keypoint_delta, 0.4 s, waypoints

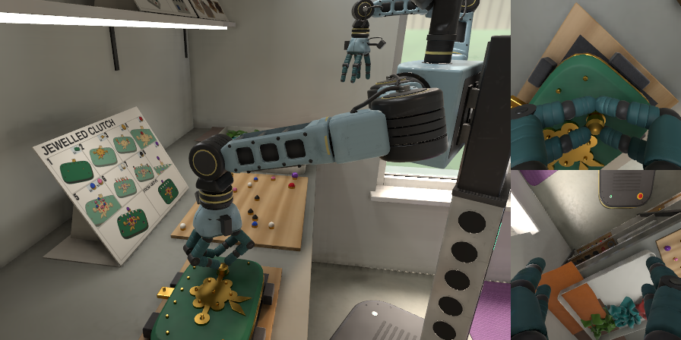R 363 148 1308, 0 100 0, -62 0 -78, 112, tips 19 -66 131, 19 66 131, -19 66 131, -19 -66 131. L -69 417 566, 0 100 0, 87 0 49, 0, tips 19 6 108, 19 -7 108, -19 -13 108, -19 12 108. Base. Camera 476, 0 36 93, 100 0 0

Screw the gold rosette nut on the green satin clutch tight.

R500500500500500499500500499 L511502502507500490493500515t500499499i500501499m500503499r500498499 B500500500
